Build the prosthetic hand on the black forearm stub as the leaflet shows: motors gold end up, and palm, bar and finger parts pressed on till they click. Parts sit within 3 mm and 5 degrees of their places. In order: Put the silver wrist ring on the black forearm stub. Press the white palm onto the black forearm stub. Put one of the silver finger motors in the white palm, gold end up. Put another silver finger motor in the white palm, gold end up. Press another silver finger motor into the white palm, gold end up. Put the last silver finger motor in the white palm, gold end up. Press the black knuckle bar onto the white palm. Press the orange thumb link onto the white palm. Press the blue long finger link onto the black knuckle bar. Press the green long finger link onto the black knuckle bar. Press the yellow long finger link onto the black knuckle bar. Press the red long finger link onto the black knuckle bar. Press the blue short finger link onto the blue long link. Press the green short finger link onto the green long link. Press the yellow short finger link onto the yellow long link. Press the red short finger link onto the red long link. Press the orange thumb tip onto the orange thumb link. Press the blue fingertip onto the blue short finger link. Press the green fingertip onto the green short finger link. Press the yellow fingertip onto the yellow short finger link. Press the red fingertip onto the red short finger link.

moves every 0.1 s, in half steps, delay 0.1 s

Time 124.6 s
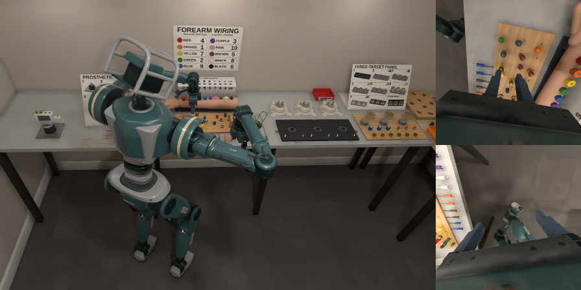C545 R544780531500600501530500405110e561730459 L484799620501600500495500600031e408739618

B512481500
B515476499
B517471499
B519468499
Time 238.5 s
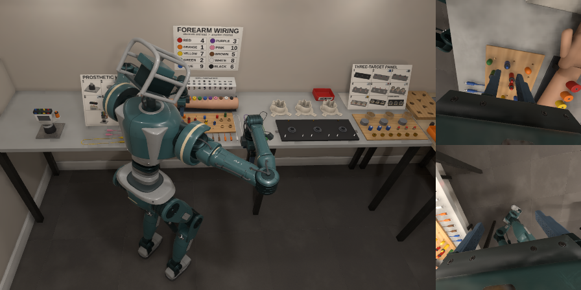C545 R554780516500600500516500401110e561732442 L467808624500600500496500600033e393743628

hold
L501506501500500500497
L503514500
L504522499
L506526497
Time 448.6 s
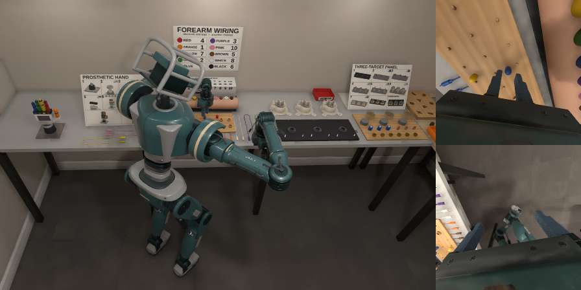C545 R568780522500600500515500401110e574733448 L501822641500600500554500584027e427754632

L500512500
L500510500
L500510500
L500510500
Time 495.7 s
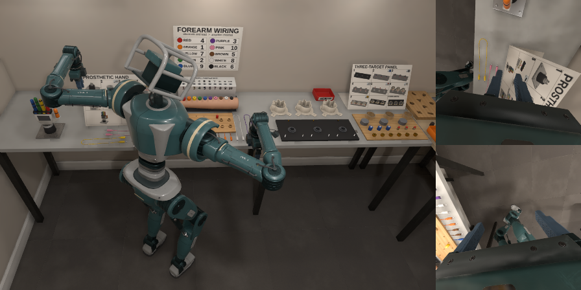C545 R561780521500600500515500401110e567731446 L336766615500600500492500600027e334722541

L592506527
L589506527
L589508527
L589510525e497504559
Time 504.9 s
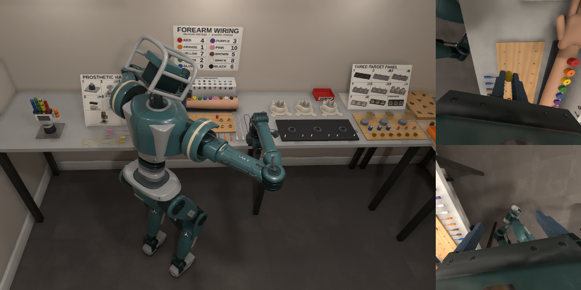C545 R561780521500600501515500401110e567732446 L468791618501600500514500599015e395748631

L414456501499494501500
L412458502499494501500
L411460504499494501500
L411464504499492501500
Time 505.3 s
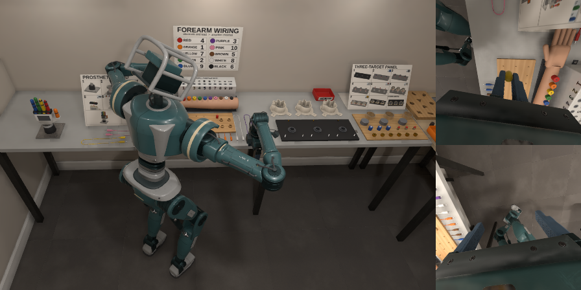C545 R561780521500600501515500401110e567732446 L450782618501600500510500600015e376742626

L411468506500492500500
L408472506500494500500
L405474506499494501500
L407476511499492501500
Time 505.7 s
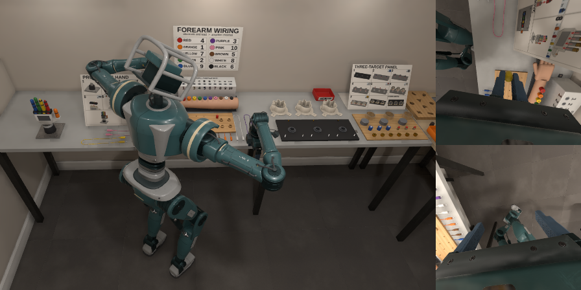C545 R561780521500600501515500401110e567732446 L430775619501600500505500600015e356734613

L408478515500492503500
L408478518501494501500e447474412
L408480518500494500500
L408482515500492500500
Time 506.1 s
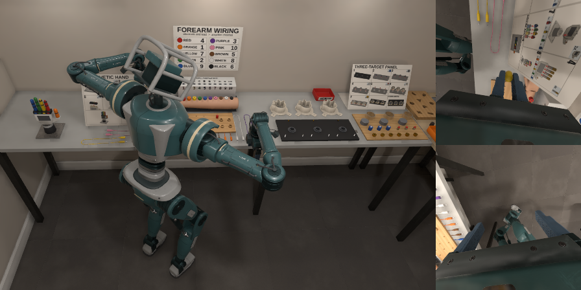C545 R561780521500600500515500401110e567732446 L410770622500600500500500600015e342727594

L407486511499492501500e469488418
L405486506499494501500
L402486504501494501500
L402488498501494501500
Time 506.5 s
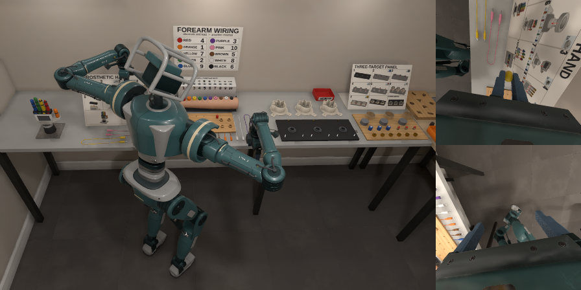C545 R561780521500600500515500401110e567732446 L390767625501600499494501600015e335724576

L405492492e491500431
L407494488
L407496485
L407496480
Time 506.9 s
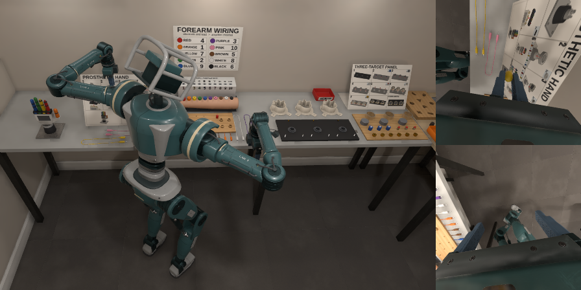C545 R561780521500600501515500401110e567731446 L370764623501600500492500600015e333723560

L410496477
L410500474e505510451
L408500475
L407498474
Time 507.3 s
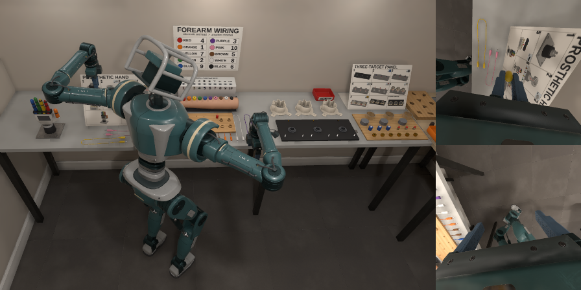C545 R561780521500600501515500401110e567732446 L350764619501600500492500600015e333724547

L407498474
L407502474
L410504474
L410502474e501506487
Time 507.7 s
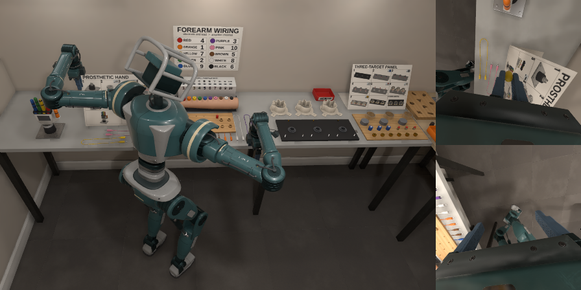C545 R561780521500600501515501401110e567732446 L330764613501600500492500600015e334724540

L408502473
L407504474
L408504475
L408500478
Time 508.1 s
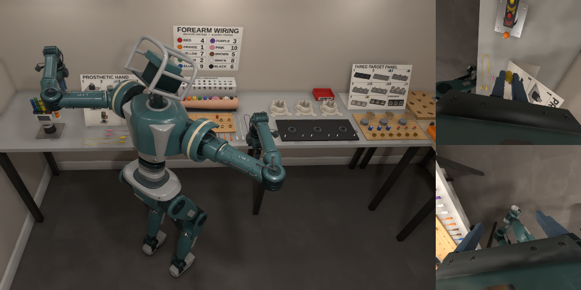C545 R561780521500600500515500401110e567731446 L310765608501600500492500600015e334725538

L410500480
L415502480
L425502481e494502531
L441502485
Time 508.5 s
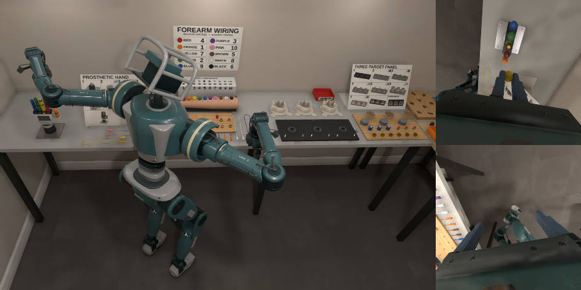C545 R561780521500600500515500401110e567731446 L291765603501600500492500600015e334723543

L458502491
L476500496
hold
hold
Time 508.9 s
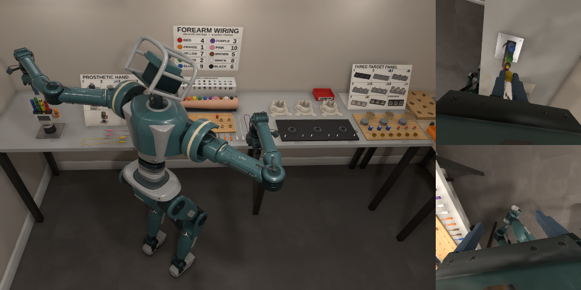C545 R561780521500600501515500401110e567732446 L281765600501600500492500600015e333723548

hold
hold
L499504499
L499508499
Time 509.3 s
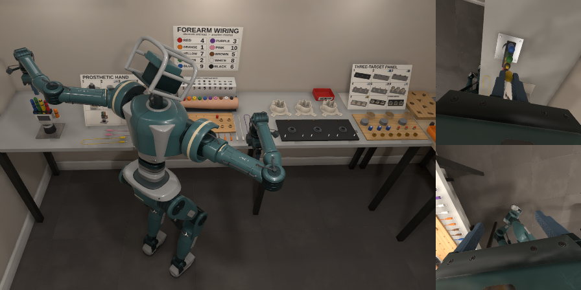C545 R561780521500600500515500401110e567732446 L281765600500600500492500600015e333723548

L499514496
L500518497
L501518499
L501518499
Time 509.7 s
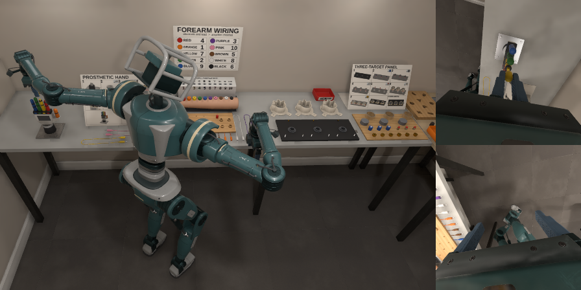C545 R561780521500600500515500401110e567732446 L281769600500600500492500600015e333725547

L500514500
L500510500
L500506500
hold
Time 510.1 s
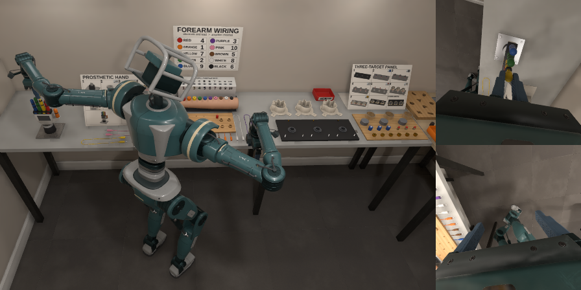C545 R561780521500600500515500401110e567732446 L281771600500600500492500600015e333726546

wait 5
L500502500
L499504501
L499506501
L500508500
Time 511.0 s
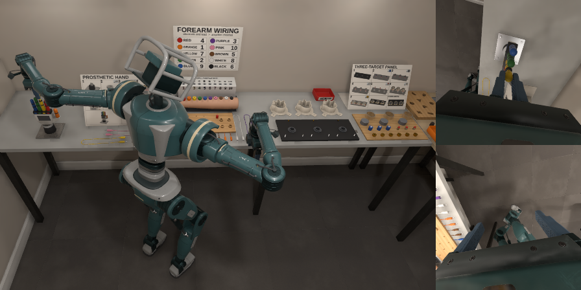C545 R561780521500600500515500401110e567732446 L281772600500600500492500600015e333726546

L500508500
L500506500
L500506500
L500506500
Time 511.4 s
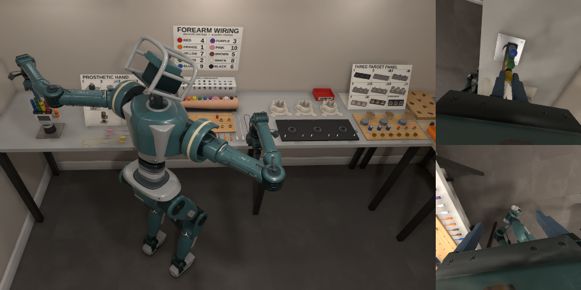C545 R561780521500600500515500401110e567732446 L281773600500600500492500600015e333727546

L500506500
L499508501
L499508501
L500510500
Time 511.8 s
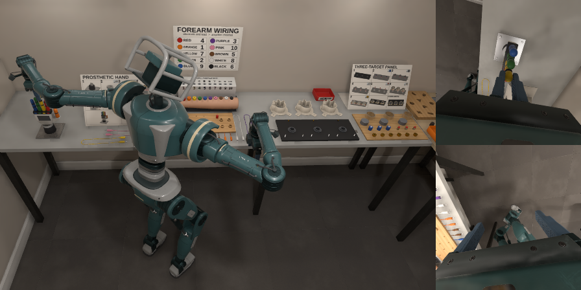C545 R561780521500600501515500401110e567732446 L281774600500600500492500600015e333727546

L500512500
L497512500
L497514500
L497516500
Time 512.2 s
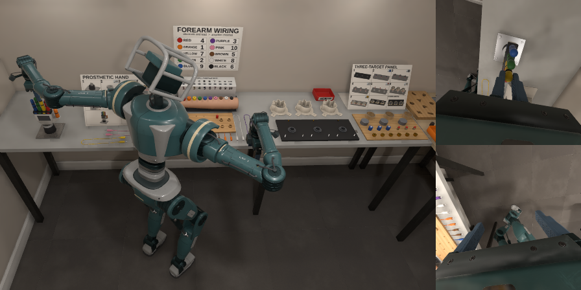C545 R561780520500600501515501401110e567732446 L281775600500600500492500600015e333728546

hold
L499512501
L499502501
hold
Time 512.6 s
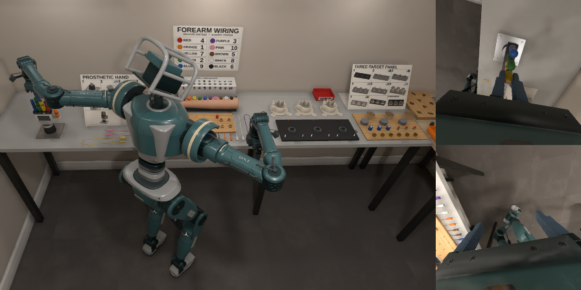C545 R561780520500600501515501401110e567732446 L281776600500600500492500600015e333728546

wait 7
L499500501
hold
L500500500
hold
hold
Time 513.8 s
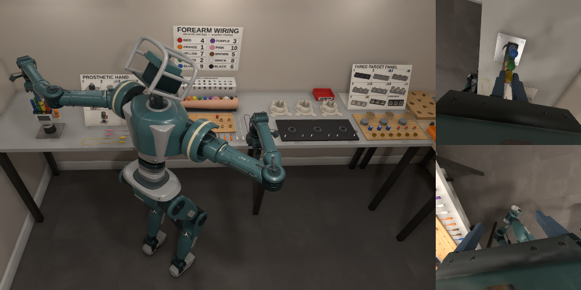C545 R561780521500600500515500401110e567732446 L281776600500600500492500600015e333728546

L499498499
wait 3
L499498499500500500515
L500498500500500500512
L500498500
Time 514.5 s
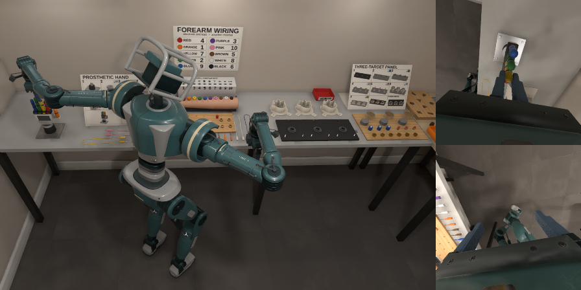C545 R561780521500600500515500401110e567732446 L281776600501600500492500600017e333728546

hold
hold
hold
L500494500
L501488501
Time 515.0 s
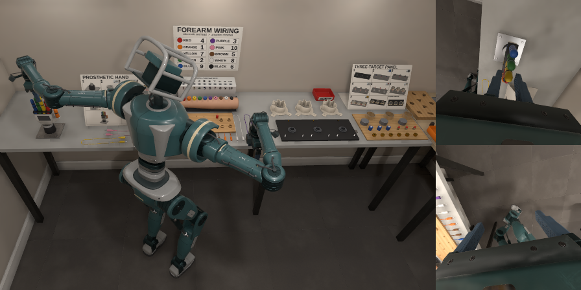C545 R561780521500600500515500401110e567732446 L281775599501600500492500600027e333728546

L501482501
L500478500
L499480499
L499484499
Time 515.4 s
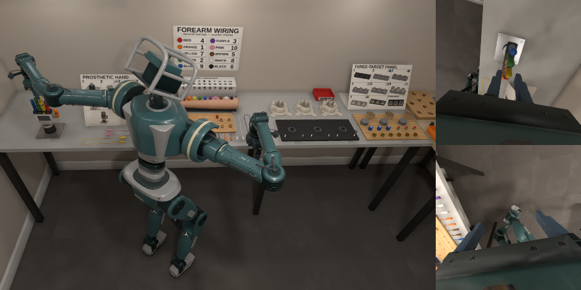C545 R561780521500600500515500401110e567732446 L281771600500600500492500600027e333726546

L503478500
L510468501
L532466507
L558470513
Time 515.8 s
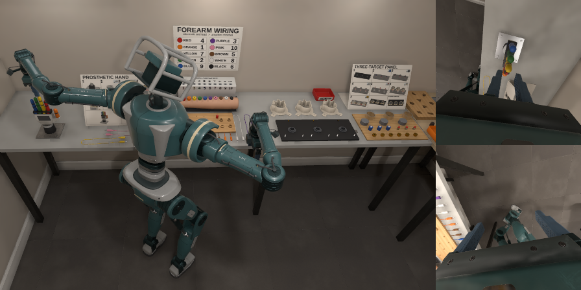C545 R561780521500600500515500401110e567732446 L283766600500600500492500600027e333723546

L579482520
L592494525e504508470
L597498527
L599498526
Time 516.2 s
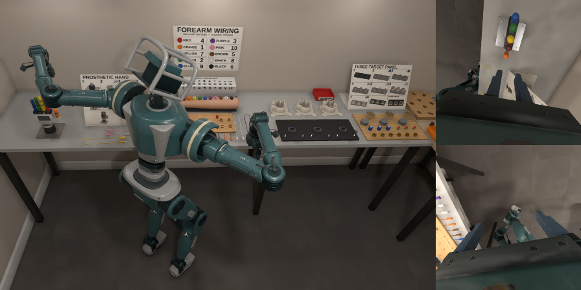C545 R561780521500600500515500401110e567732446 L300762604500600500492500600027e334722540

L596500526
L593502529
L590504532e497506511
L593504532
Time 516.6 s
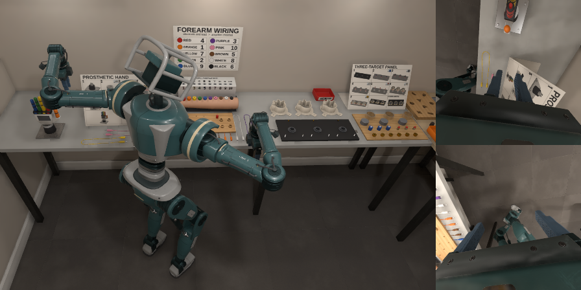C545 R561780521500600500515500401110e567732446 L320762610500600500492500600027e335722538

L595508530
L595510530
L592512530e493504535
L592512527
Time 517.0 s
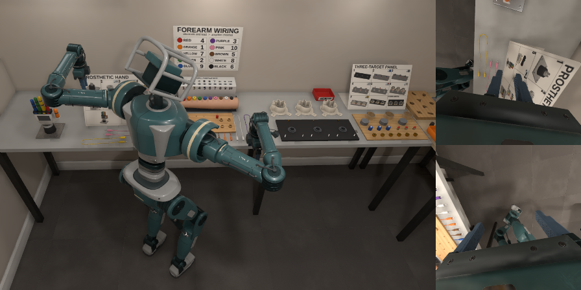C545 R561780521500600501515500401110e567732446 L340764616500600500492500600027e334722542

L593512526
L593510526
L593508526
L593510529e500504568
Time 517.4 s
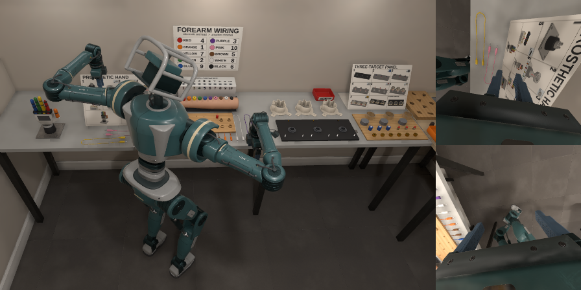C545 R561780521500600500515500401110e567732446 L360766622500600500492500600027e333722552

L592510525
L590508520
L592508516500504500500
L595512513500506500500
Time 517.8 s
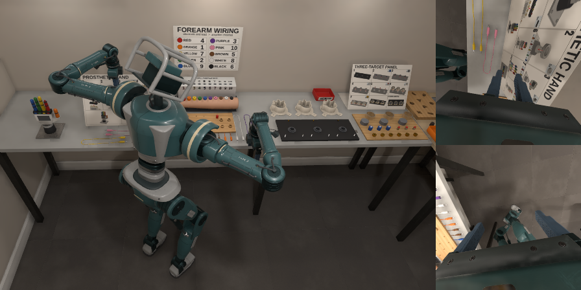C545 R561780521500600500515500401110e567733446 L380768627500600500492500600027e333722567

L596514512501506499500
L598514511501508499500
L596514509499508499500
L596516509499508499500
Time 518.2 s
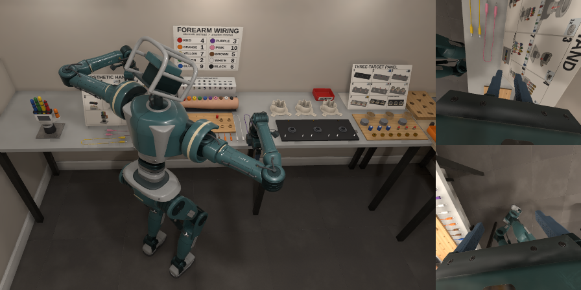C545 R561780521500600500515500401110e567733446 L401771629500600500498500600027e338725585

L596518509500508500500
L598518508501508499500
L598518508501508499500e569530584
L595518508500508500500
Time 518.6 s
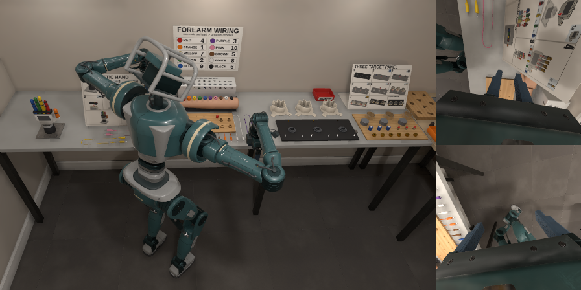C545 R561780521500600500515500401110e567733446 L421775631500600500503500600027e349732605

L595520508500508500500
L595520508500508500500e584528563
L595516508501508499500
L593514506501508499500
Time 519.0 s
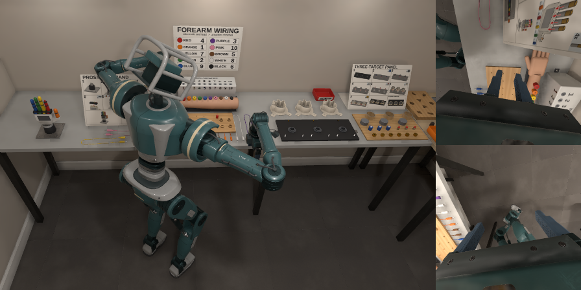C545 R561780521500600500515500401110e567731446 L442779632500600499509501600027e367739621

L593516503500508500500
L595514505500508500500
L596516506501508499500
L596518506501508499500
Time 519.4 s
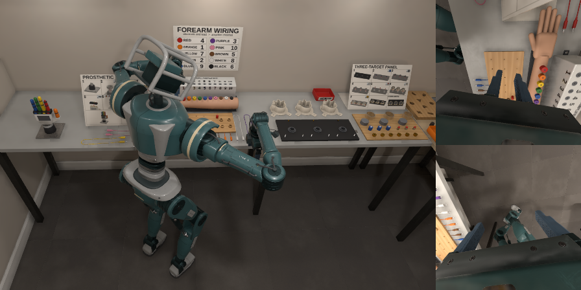C545 R561780521500600500515500401110e567731446 L462782633499600499515501599027e387743630

L596524509500510497500
L595528511500510497500
L593532512501508499500
L589534513
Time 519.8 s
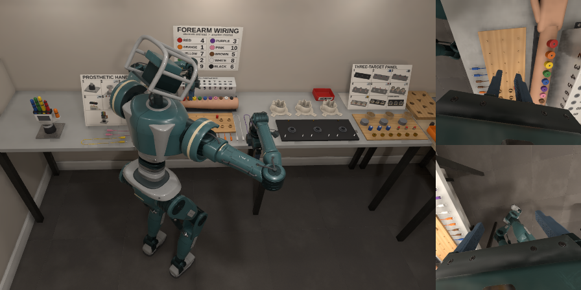C545 R561780521500600500515500401110e567731446 L483788635500600499521501598027e407747632

L585540518
L580546519
L578552522
L576556523
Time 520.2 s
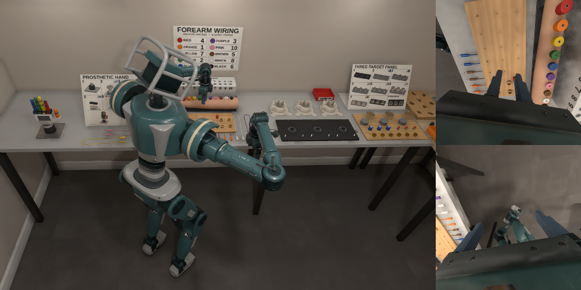C545 R561780521500600500515500401110e567731446 L501796638500600499522501597027e425749630

L576560523
L573560520
L558564516
L537566512
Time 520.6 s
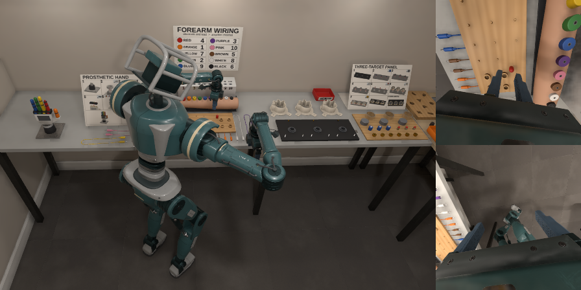C545 R561780521500600500515500401110e567731446 L517809642500600499523501597027e443751624

L516558507
L503542506
L499522501
L499508501
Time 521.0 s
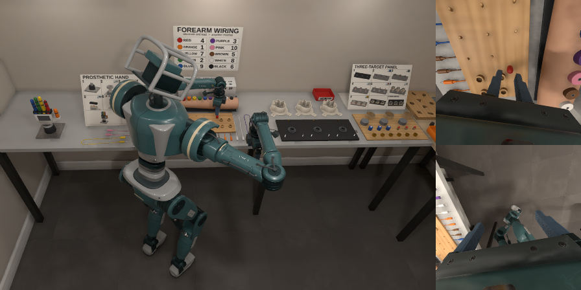C545 R561780521500600500515500401110e567731446 L520820643500600500523500597027e450755618

hold
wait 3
L500502500
L500504503
L501506504
